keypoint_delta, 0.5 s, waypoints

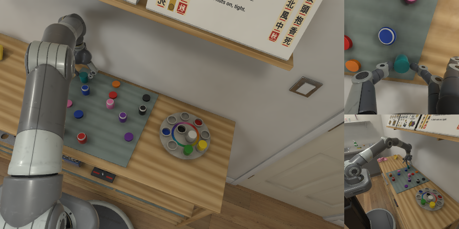R -297 867 764, 0 100 0, -98 0 19, 44, tips 0 -34 176, 30 121 160, 0 32 178, -30 125 157. Base. Camera 926, 16 82 54, 98 -19 0

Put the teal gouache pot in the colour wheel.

R500500500478500504522500496t500513497i500498502m500481495r500493506 B500500500
